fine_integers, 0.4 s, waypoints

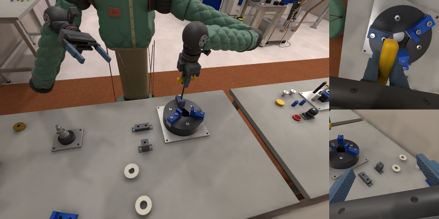R 620 -63 340, 67 65 -36, 74 -52 44, 110. L 623 287 220, 0 0 -100, 98 21 0, 17. Camera 1131 113 648, -64 12 -76, 11 99 6
61966,-6258,34017,-19981,-14529,-16713,11000,62276,28689,22013,-19731,-24423,62,1727

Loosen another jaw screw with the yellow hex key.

61711,-2867,32349,-19803,-17655,-16012,3797,62705,29397,25132,-19913,-24430,-251,0
